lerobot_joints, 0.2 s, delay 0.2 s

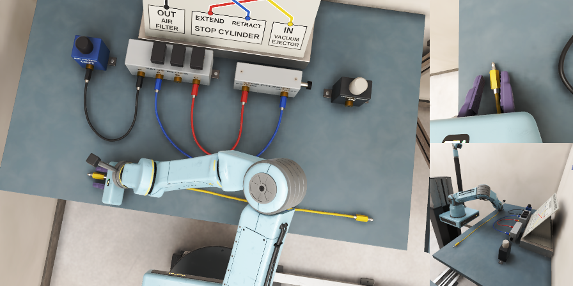R joints 13 67 61 122 20 -11 90, 425 368 14, 1 80 -60, 100 -1 0, 30. Torso joints 512. Camera 389 55 1105, 14 2 -99, 14 -99 0
{"j1.pos": 12.8, "j2.pos": 66.6, "j3.pos": 60.9, "j4.pos": 122.4, "j5.pos": 19.9, "j6.pos": -10.8, "j7.pos": 89.5, "grip.pos": 42, "t1.pos": 512.1}

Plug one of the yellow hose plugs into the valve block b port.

{"j1.pos": 12.7, "j2.pos": 66.6, "j3.pos": 60.9, "j4.pos": 122.3, "j5.pos": 20.0, "j6.pos": -10.9, "j7.pos": 89.5, "grip.pos": 0, "t1.pos": 512.1}
